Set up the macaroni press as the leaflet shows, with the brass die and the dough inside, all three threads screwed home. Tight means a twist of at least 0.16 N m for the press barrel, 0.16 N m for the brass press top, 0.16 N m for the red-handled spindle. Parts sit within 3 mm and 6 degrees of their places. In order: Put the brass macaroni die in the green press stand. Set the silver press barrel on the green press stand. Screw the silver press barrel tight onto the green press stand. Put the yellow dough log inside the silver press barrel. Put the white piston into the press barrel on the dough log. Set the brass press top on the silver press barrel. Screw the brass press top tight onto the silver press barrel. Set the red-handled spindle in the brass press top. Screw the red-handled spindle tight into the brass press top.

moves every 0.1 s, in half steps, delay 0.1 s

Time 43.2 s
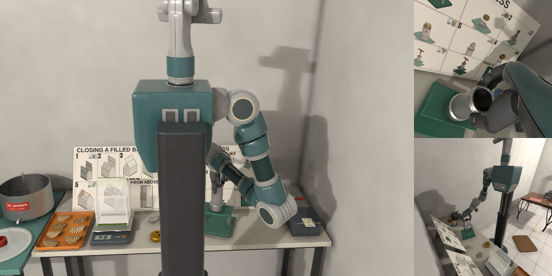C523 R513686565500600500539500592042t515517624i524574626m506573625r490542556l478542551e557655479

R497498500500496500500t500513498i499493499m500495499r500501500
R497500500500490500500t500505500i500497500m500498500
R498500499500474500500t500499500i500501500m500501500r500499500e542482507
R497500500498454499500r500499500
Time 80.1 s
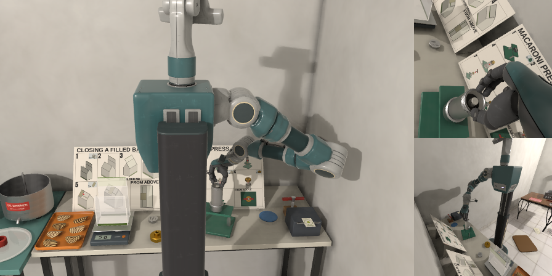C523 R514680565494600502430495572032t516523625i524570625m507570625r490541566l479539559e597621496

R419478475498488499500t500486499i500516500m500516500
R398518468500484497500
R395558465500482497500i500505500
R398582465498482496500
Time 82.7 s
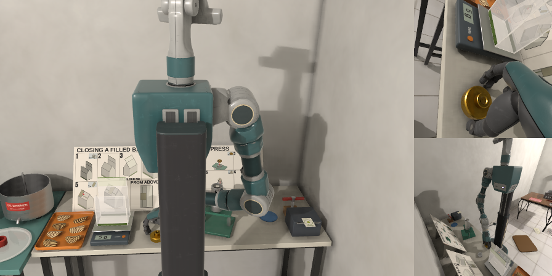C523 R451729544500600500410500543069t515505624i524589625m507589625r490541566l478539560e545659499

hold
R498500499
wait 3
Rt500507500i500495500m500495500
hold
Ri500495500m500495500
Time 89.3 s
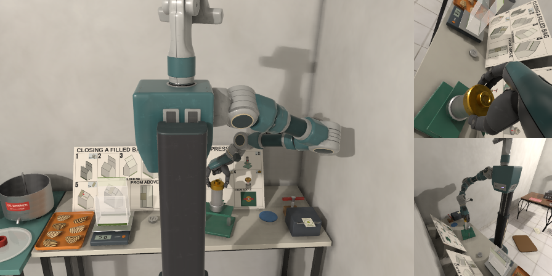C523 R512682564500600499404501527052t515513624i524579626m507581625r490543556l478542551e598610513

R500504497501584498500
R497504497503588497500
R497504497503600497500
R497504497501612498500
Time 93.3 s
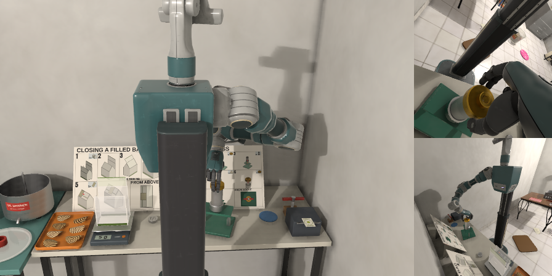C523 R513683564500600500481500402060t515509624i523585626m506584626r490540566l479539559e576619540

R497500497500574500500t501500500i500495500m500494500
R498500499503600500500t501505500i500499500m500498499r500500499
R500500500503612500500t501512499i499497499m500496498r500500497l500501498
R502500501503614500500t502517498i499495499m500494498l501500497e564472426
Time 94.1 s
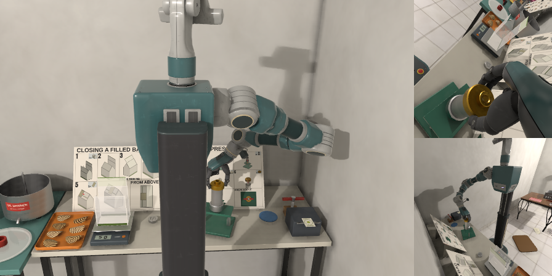C523 R513683565501600500400501496052t515513624i524580625m507580625r490540562l479539556e596613517

R498498499503592500500e501544419
R500500500503590500500r500501497l500501498
R500500500503590500500e475560434
R498500499503596497500
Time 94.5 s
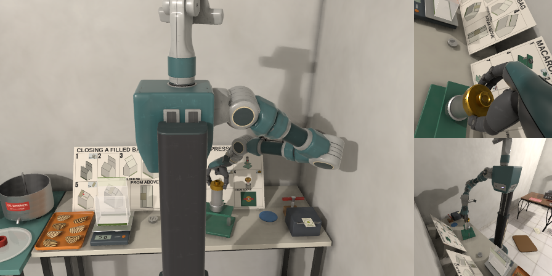C523 R513683565500600500421500561052t515513624i524580625m507580625r490540559l479540553e597619502

R498500499503608497500m499491498r500501499l500501498
R500500500503614497500
R501498498503616497500
R500498497501598498500r499501499l500501500
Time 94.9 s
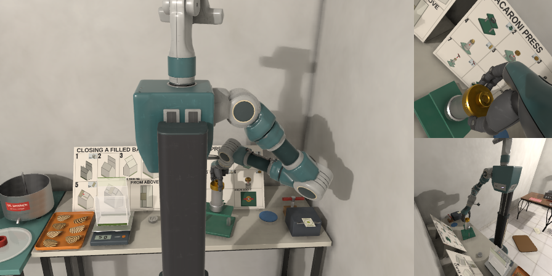C523 R513683565500600500484500599052t515512624i524579625m506579625r490541557l478541551e582640488

R500498497501572498500
R500498497500542497500
hold
hold
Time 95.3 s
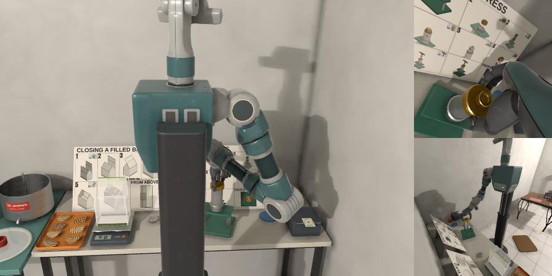C523 R513683565499600500539500592052t516512624i524579625m506579625r490542556l478542551e562653484

R498498499501496498500t499513499i499493500m500493499r500501500
R498498499501490498500t499505500i500497500m500497500
R498498499500476500500t499500500i500501500m500501500r500499500
R498498499498456499500t500499500m500502500r500499500
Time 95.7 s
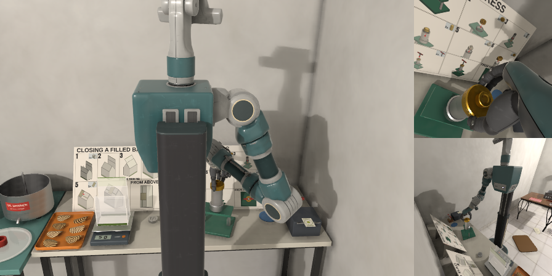C523 R513683565500600501538499593053t516511624i524579626m506579626r490543556l478542551e562653484

R497500500498424499500t500499500i500502500m500502500e602436519
R496500499500396500500t499499500i500503500m500503500
R496500499499384502500t499496500i500505500m500505500
R494498498497384503500t499496500i500505500m500505500r500499504l500500503
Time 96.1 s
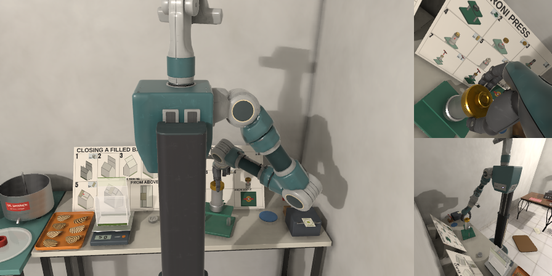C523 R513683565501600501488500599058t516509624i524582626m506582626r490542556l478542551e580641488

R494496498497396503500t499498500l501498505
R497496497499408502500r500499507l501497506
R498498496499414502500
R500498497497414503500t500501500r500500504l500500502
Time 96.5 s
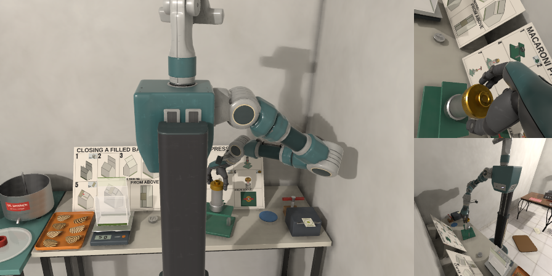C523 R513683565502600500422501563066t515506625i524587626m506586626r490540561l479540556e596621502

R498498499497414503500l500500502
R497498497497406503500
R494498495499394502500r500500501
R494498495499386502500
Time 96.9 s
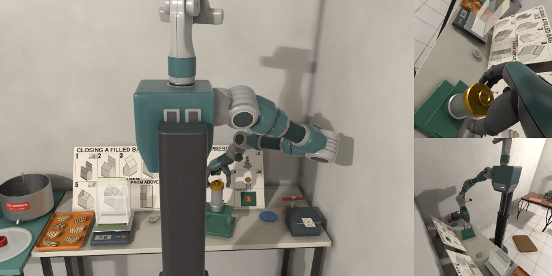C523 R513683565501600501401501513065t515506624i524587626m506587626r490540565l478539559e595617513

R495498496496384502500
R497498495496384502500
R497498495497384500500e440502583
R498498496498398499500
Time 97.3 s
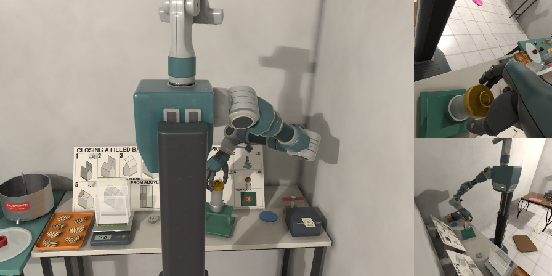C523 R513683564500600501431501428065t515506624i524587626m506587626r490540566l478539559e584622528

R498498499498422499500
R500498497498452499500
R500498497498480499500
hold
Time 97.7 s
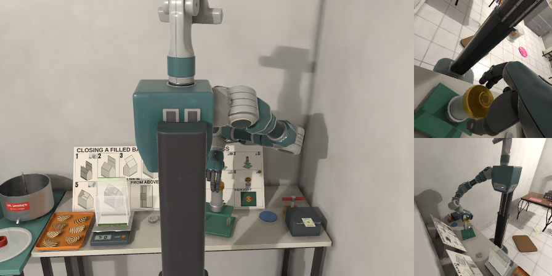C523 R513683564500600501482501402065t515506624i524587626m506587626r490540566l478539559e575622539

hold
Rm500499500
R497500497501502498500t500506500i500494500m500494500
R497500497500508500500t500511500i500489500m500488500
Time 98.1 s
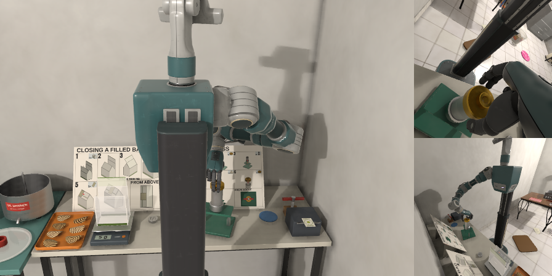C523 R513683564500600500484500401065t515506624i524587626m506587626r490540566l478539559e575622539

R497500497500524500500t500511500i500489500m500488500
R498500496500544500500t500498500i500488500m500487500
R500500497503574500500t500503500i499499500m500498499
R500500500503600500500t501511499i499499499m500498498r500500498l501500498e559486440
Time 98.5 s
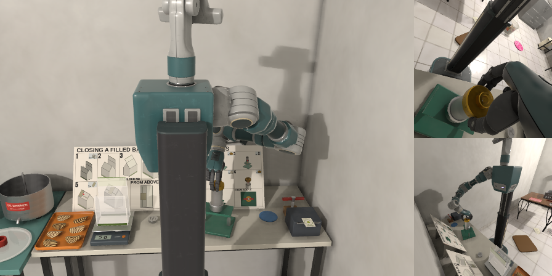C523 R513683564500600500467500406053t515509625i524577626m506577627r490540566l478539559e577622537

R500500503503614500500t502519498i499498498m500497497r500500497
R500500503503616500500i499495499m500494498r500500497l501500497
R500498500503616500500i499491499m500490498r500500497
R500498500503614500500t502514499r500500497l501500498
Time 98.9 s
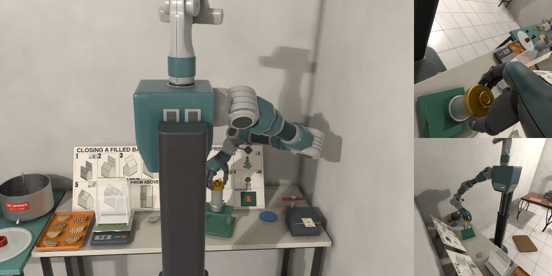C523 R513683564501600500410501456052t514512624i524580625m506580625r490540563l479539557e590619523

R499498502503608500500r500500497l500500498e536486428
R497498500504600501500r500500497l500500498e514522420
R500498500504594501500e496544415
R501498498503592500500r500501497l500501498
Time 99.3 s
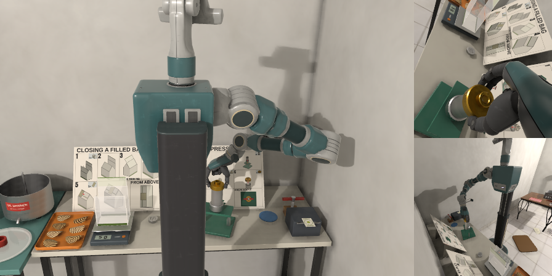C523 R512683565500600500406501533052t515511624i524579625m506579625r490540560l479539554e597618507

R500500500501592498500
R498500499503600497500e439588427
R500500497503610497500i499492499r500501499l500501499
R500500497503616497500
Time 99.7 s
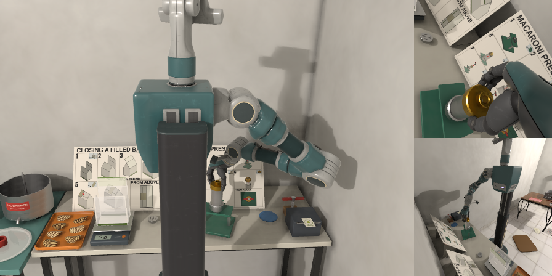C523 R512683565500600500449500586052t516511624i524579625m506579625r490541557l479540552e590632492

R500498497503614497500
R500498497503594497500r499501499l500501499
R498498496501568498500
R498498496500536497500
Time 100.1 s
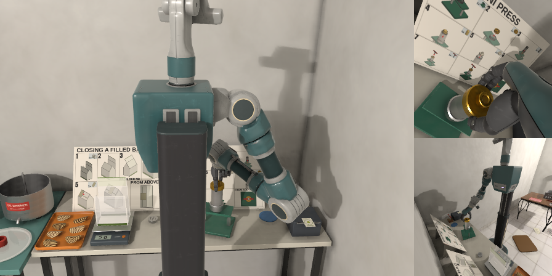C523 R513683566499600500524500597052t515511624i524579625m506579625r490542556l478541551e563652481

R498498496500512497500
hold
hold
R497498497500496500500t500508500i500496500m500495499
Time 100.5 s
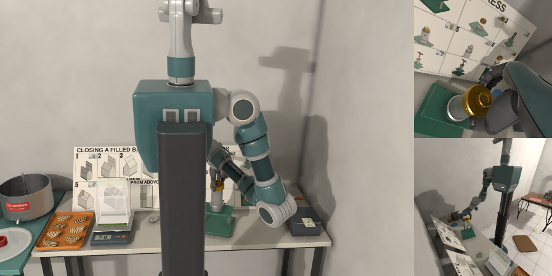C523 R513683565500600500539500592052t516511625i524579625m506579626r490542556l478542551e557655480

R498498499500490500500t499500500i500499500m500499500
R498498499500474500500t500499500i500501500m500501500
R497500497500456500500t500499500i500502500m500502500e566470506
R498500499500426500500t500498500i500502500m500502500
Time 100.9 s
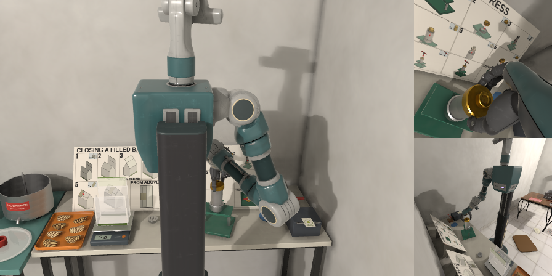C523 R513683566500600500531500595055t516510625i524580625m506580626r490542556l478542551e560654480

R497500500500400500500t500497500i500502500m500503500
R497498500499388502500t499496500i500505500m500507500r500500503l500499503
R497498497499386502500t499498500m500506500r500499504
R498496499499394502500m500503500r500498507l501498505
